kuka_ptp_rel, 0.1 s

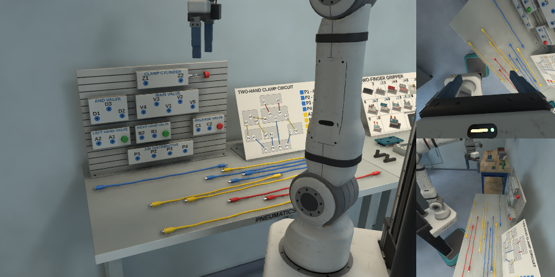R joints 32 -3 86 0 97 -32, 380 -202 494, 0 0 -100, 0 -100 0, 110. Torso joints 510. Base. Camera 149 679 606, 22 -90 -37, -97 -24 0

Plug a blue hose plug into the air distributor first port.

PTP_REL {A1 0.02, A2 -0.10, A3 0.68, A4 0.01, A5 -0.58, A6 -0.02}
SET_torso({t1 -9.4})
